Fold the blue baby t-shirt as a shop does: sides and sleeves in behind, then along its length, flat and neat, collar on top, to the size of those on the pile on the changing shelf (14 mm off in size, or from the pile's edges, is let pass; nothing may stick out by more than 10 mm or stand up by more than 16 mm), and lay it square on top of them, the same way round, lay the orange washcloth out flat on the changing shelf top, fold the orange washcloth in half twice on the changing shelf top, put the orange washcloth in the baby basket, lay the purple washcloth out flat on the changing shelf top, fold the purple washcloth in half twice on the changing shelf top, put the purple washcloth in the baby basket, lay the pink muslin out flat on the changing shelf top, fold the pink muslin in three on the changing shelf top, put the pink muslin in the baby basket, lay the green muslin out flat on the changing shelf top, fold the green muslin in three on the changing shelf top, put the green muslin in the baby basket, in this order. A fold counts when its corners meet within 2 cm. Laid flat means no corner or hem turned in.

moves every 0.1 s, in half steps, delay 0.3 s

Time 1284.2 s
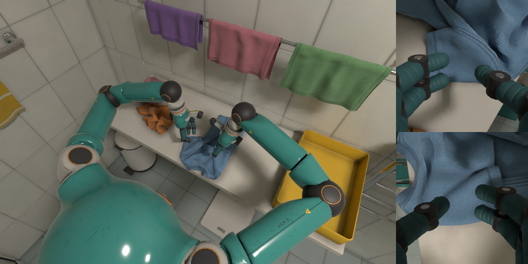C552 R519684371475597505552509585023t500480645i512520646m488520646e574638307 L490685389520598495484498401024t500521645i512480646m488480646e412655413

R502526506 L502528506i500499500m500499500
R500522500502500499500 L500522500i500500501
R500520500 L499520498i500500501
R500516500 L500516500i500501500
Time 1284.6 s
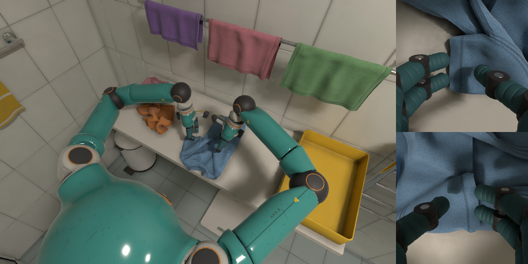C552 R522690377475597498544513589024t500479645i512520646m488520646e571641312 L493692394514599497489498401024t500521645i512480646m488480647e414657413

R500514500 L500512500i500500499m500501500
R500510500 L500508500
R500504500
hold
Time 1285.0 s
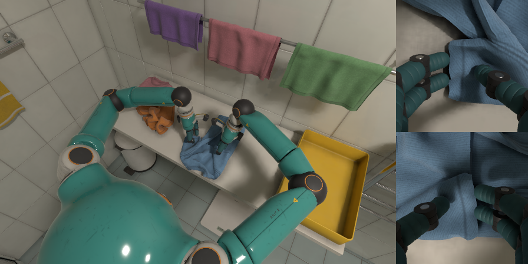C552 R522694377475597499544512589024t500479645i512520646m488520646e571643312 L493697394515599497489499401024t500521645i512480647m488479646e413659413

hold
Rt500502500i500499500m500499500 Lt500498500i500502500m500502500
R499498498t500504499i500498500m500497500 L500502497t500494498i500505499m500505499
Rt500509497i500494498m500493498 Lt500490497i500508498m500508498
R499500498t500512495i500490497m500490497 Lt500489496i500509497m500509497
R499500498t500510496 Lt500491497i500507498m500508498
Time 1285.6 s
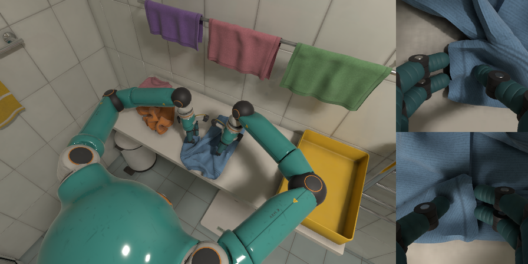C552 R522695377475597499544512589022t500480645i512519646m488519646e571644312 L493697394515599497489499401023t500520645i512481646m488480646e413659413

R499500498t500507498m500494498 Lt500498500i500502500m500503500
R498500497i500496499m500496499 L499500498t500503502i500499501m500499501
Rt500503500i500497500m500497500 Lt500503502m500499501
R500500497i500497500m500497500 Lt500501501i500500501
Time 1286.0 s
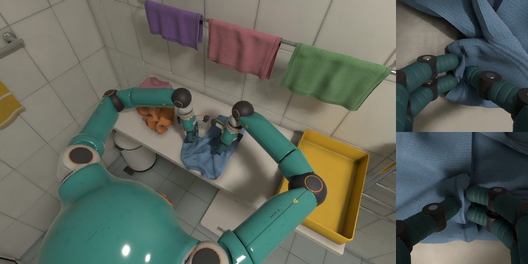C552 R522695377475597499544512589002t500492641i512510644m488510644e571644312 L493698394515599497489499401002t500509641i512490644m488490644e413659413

R500500497t500503500i500497500m500496500 L500500500
R499500498t500504499i500496499m500496499
R499500498m500496499 Lt500499500i500501500m500501500
R499500498t500505498i500496499m500495498 L500500497
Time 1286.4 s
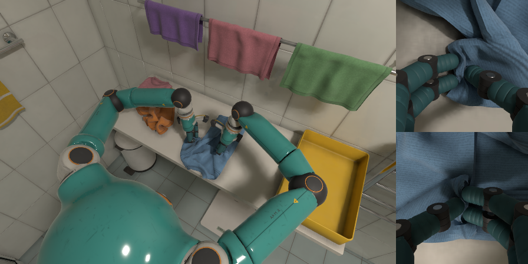C552 R521695376475597499544512589000t500494641i512508644m488508644e571644312 L492698394515599497489499401006t500511643i512488645m488489645e413660413

R499500498 Li500501500
Ri500495499 Lm500501500
Li500501500
Lt500499500m500501500
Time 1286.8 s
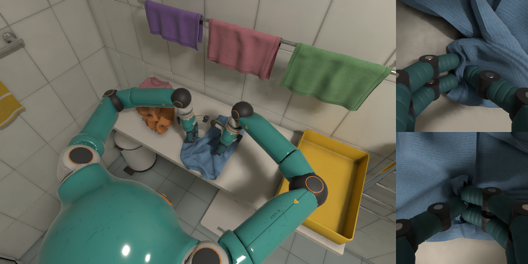C552 R521695376475597499544512589000t500494642i512507644m488507644e571644311 L492698394515599497489499401004t500510643i512489645m488489645e413660413

Rt500506498m500495498
Li500501500m500501500
Ri500495498
Rm500494498 Lm500501500
Ri500494498 Lt500499500
Li500501500m500501500
hold
R499494498t500507497 L498496501500498500500t500499500
R500486497502498499500m500493497 L498490504500496500500i500501500m500502500
R500480497503498498500 L497484505
R500480497504498499500 L497484505498498501500t500499500i500501500
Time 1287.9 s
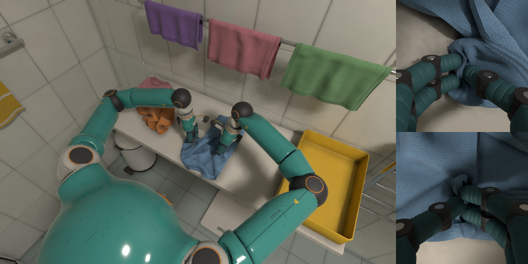C552 R521694375475597499544512589000t500494643i512507645m488507645e571643311 L492697394515599497490499401001t500509643i512491645m488491645e413659413

R500480497504498499500 L498484504498496501500t500498500
R502480499503498498500 L498484504500496500500i500501500
R502486499502498499500 L497488502i500502500m500502500
R500494500 L498496501
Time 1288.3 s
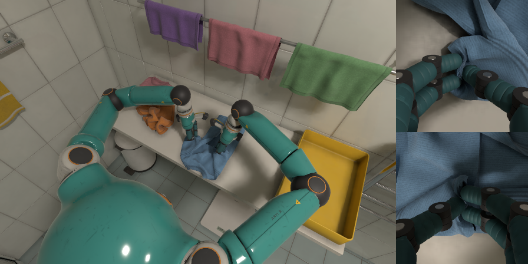C552 R521690375476597501543509590000t500494643i512507645m488507645e572641310 L492694395514599497492498400000t500508643i512492645m488492645e413658413

Lt500498499
Li500502499m500502499
Lt500497499
hold
Lm500502499
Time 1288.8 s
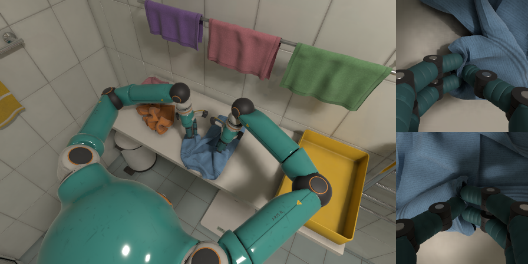C552 R521688375477597502542508590000t500494643i512507645m488507645e572640310 L492692395514599497493498400000t500508644i512492646m488492646e413657413

hold
R503498498502498499500 L498500501500498500500
R511490491505488496500 L492498503498494501500
R520480484508478494500 L485496507498490504500
R525480480509474493500 L483494508498488504500
R528482480509474493500 L485494507500488503500
R526488482508474494500e514486473 L487496506500488503500
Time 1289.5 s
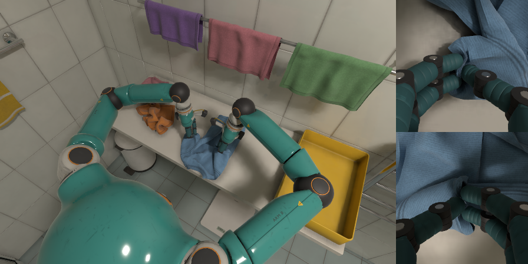C552 R523687374478598503536506593000t500494643i512507645m488507645e573640309 L490692396514599497496498400000t500508644i512493645m488493646e413657413

R525492480508474494500 L487498506498488504500
R526498482505476493500 L487500506499488506500e491488502
R528500480504478492500 L487500506501488504500e490480500
R526504482502480493500 L488500504501488504500e488480502
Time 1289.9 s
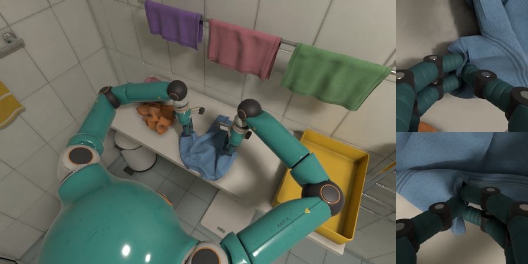C552 R528684369483598505518498598000t500494643i512507645m488507645e576637304 L487691397511599497505497400000t500508644i512493645m488493646e410656413

R528504483502480493500 L490500503500488503500e493482501
R528508483502480493500 L490502503498488504500
R528506483502480493500 L490498503500490503500
R525510483501480494500 L490502503501490504500
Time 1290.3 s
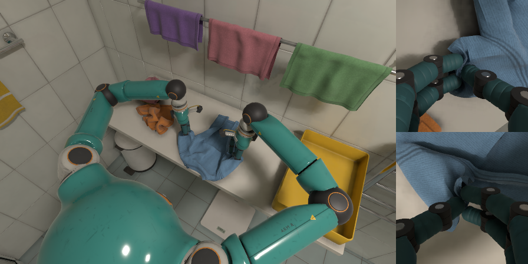C552 R535684365487599505499495600000t500494643i512507645m488507645e579636298 L484692398508600498515497401000t500508644i512493645m488493646e408652414

R525510483502480493500 L490502503501488504500
R522512485502480496500 L490502503501488504500
R520516487500482497500 L490504503501488504500
R520520487500482497500 L491506502499488506500
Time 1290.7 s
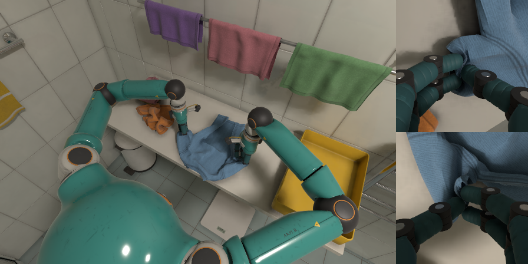C552 R540685362491599505486494599000t500494643i512507645m488507645e580637294 L482692399506600499522498403000t500508644i512493645m488493646e407651414

R521526488499482496500 L491508502499488506500
R520528489501482494500 L493510501501488504500e500494500
R515528490500484497500 L493510501501488504500e496490501
R508518494499490498500 L496504501
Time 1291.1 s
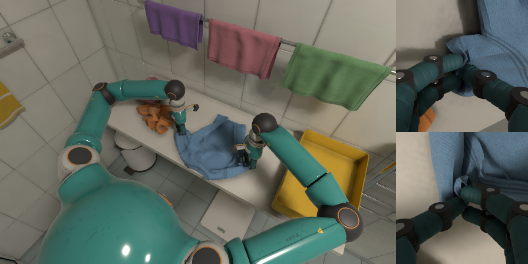C552 R545690358493600504470494595000t500494643i512507645m488507645e582639290 L480693399502600499532499405000t500508644i512493645m488493646e407651414

hold
R501498502502500499500
hold
R500500500
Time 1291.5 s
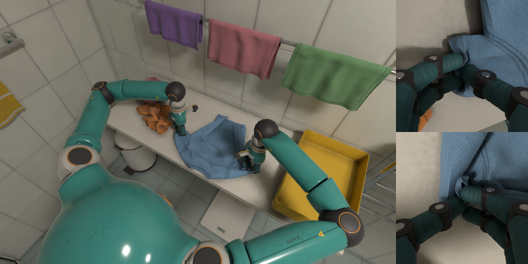C552 R547694357494600503463495593000t500494643i512507645m488507645e583641288 L479694400500600500537500407000t500507644i512493645m488493646e406650414

hold
R499496498 L498496501
R500486497502502499500 L497486500502500499500
R500480497 L496478498503500498500
R501480494502504499500 L496478495503500498500
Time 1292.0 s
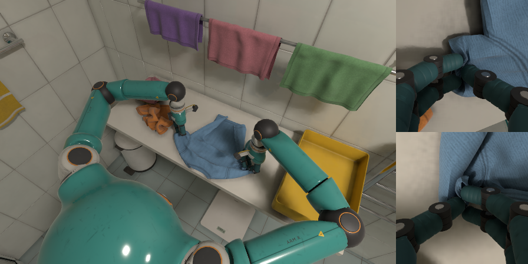C552 R547694357495600504463495593000t500494643i512507645m488507645e583640288 L479694400500600500537500407000t500507644i512493645m488493646e406650414

R501486494502504499500 L498486497
R499490493 L496492495502500499500
R495496491503502500500 L494496492504500499500
R493500488504502499500 L491498489
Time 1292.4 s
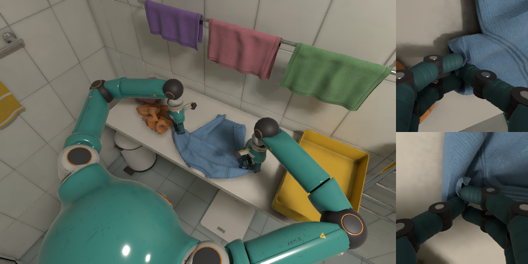C552 R547690356496600505465494593000t500494643i512507645m488507645e583639287 L478690399501600502537501407000t500507644i512493645m488493646e405648414

R492504483 L492502486502500499500
R492504483502500499500 L489506483
R492508486 L489510486502500499500
R493512488 L491512489
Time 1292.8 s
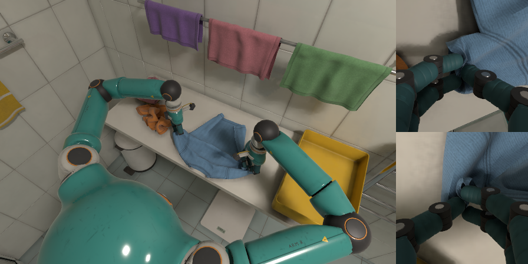C552 R546690353497600507466492594000t500494643i512507645m488507645e584638284 L476689397502600504537503407000t500507644i512493645m488493646e404647414

R495516491 L495516491
R497520492 L495522491
R496518495 L497520492
R499510498 L499510498
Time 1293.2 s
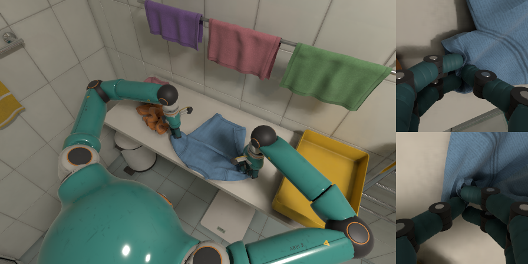C552 R545691351497600508466491594000t500494643i512507645m488507645e584639283 L474691395503600505537503407000t500507644i512493645m488493646e402648414

L500502500
R500500500
hold
hold
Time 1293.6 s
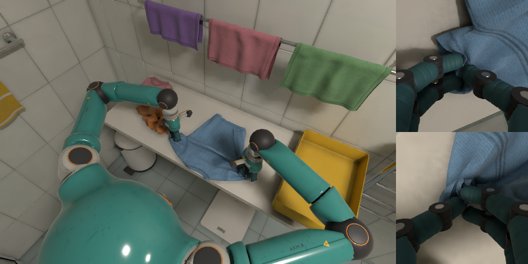C552 R544694350497600508466492594000t500494643i512507645m488507645e584640282 L474695394503600505537503407000t500507644i512493645m488493646e402650414

R500502500499500498500t500505498i500495498m500495498 L500502500500500503500t500499500i500501500m500501500
R500506500495500497500t500498501i500501500m500501500 L501504502499500506500t500503501i500498501m500498501
R500506500492500496500t500491502i500507501m500507501 L501506502499500508500t500507502i500493501m500494501
R501506502492500496500t500492502i500506501m500506501 L501506502499500508500t500505502i500496501m500496501
R501506502493500498500t500489502i500509501m500510501 L501504502501500507500t500509501i500492500m500491500e511492501
R502504499493500498500t500495501i500504501m500504501 L501504502501500507500t500503500i500498500m500497500e511486501
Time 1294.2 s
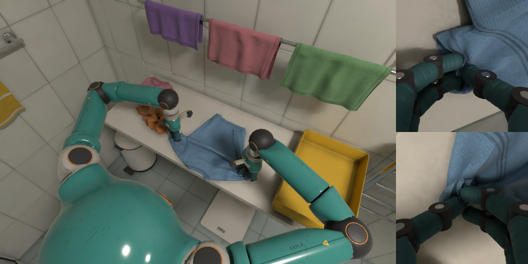C552 R544695350498600505466494594000t500493643i512508645m488508645e584640284 L474695394500600504537504407000t500509644i512492646m488492646e404650414

R509502495493500495500t500494501i500506501m500506501e498492507 L497502505501498507500t500506500i500494500m500494500e506484501
R517504492495502494500t500497500i500503500m500503500 L492502512t500502500i500497500m500498500
R527502489497504492500t500496500i500504500m500504500 L486500521502500506500t500505500i500495500m500495500
R533502487495504491500t500498500i500502500m500502500 L484500525t500502500i500498500m500498500e489488499
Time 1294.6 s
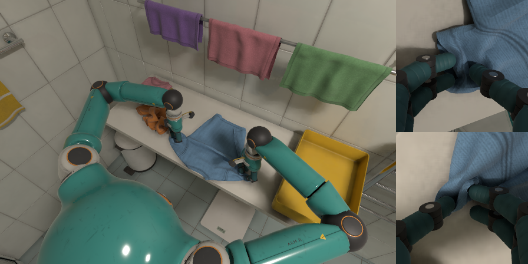C552 R545696350500600501466499594015t500483645i512516646m488516646e583641286 L474696394495600504537506407015t500516646i512485646m488485646e406648414

R534502491495502491500t500497500i500503500m500503500 L488500527504500505500t500504500i500496500m500496500e492484499
R529500498497504492500 L493500526504500505500e499480498
R521484507503510498500i500502500 L503484523504504499500e496472498
R512462516514518504500 L513460520506508488500e488468497
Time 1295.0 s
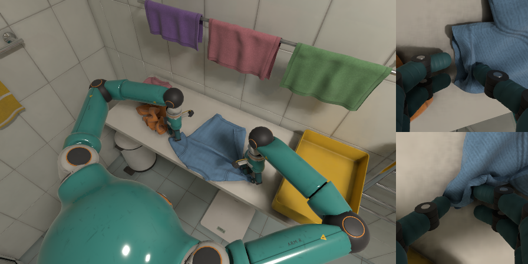C552 R550696348505600497468505595023t500479645i512520647m488520647e583639285 L471696398491599505537508408023t500521646i512481646m488481647e404646414

R507446525522522508500 L522448518505510483500
R505442529523524510500 L528446519503510482500
R505456535519524511500 L532458521505510483500
R504474537513526510500 L532476521504508486500
